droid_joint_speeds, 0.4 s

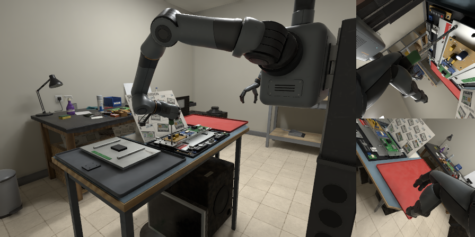R joints -43 98 15 82 -36 48 107, 447 -536 184, 0 1 -100, 86 51 0, 63, tips 16 7 123, 27 86 125, 6 86 125, -16 86 121. L joints 99 53 -136 76 -146 -76 135, 544 116 179, 44 -88 -18, 89 41 19, 29, tips 16 6 124, 24 -40 68, 6 -39 65, -13 -39 59. Torso joints 740. Base. Camera -131 809 370, 67 -71 -22, -73 -69 -1

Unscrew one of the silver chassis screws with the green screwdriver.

[0.00, 0.00, 0.01, 0.00, 0.00, 0.00, 0.00, 0.35, 0.000, 0.000, 0.000, 0.000, 0.000, 0.000, 0.000, 0.000, 0.000, 0.000, 0.000, 0.000, 0.00, 0.38, 0.09, 0.45, 0.29, 0.69, -0.11, 0.68, 0.000, 0.000, 0.000, 0.000, 0.000, 0.000, 0.000, 0.000, 0.000, 0.000, 0.000, 0.000, 0.000, 0.000, 0.000, 0.000]
